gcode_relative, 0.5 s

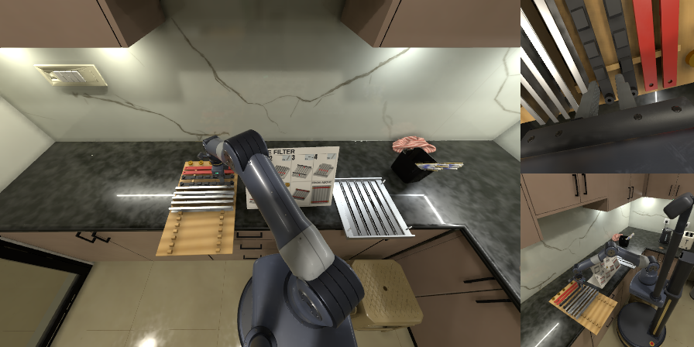R 565 352 64, 0 -1 -100, 100 3 0, 27. Base. Head 0 52. Camera 17 155 786, 62 0 -78, 0 -100 0

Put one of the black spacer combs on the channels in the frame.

G91 G1 X-4.6 Y-1.2 Z-1.2
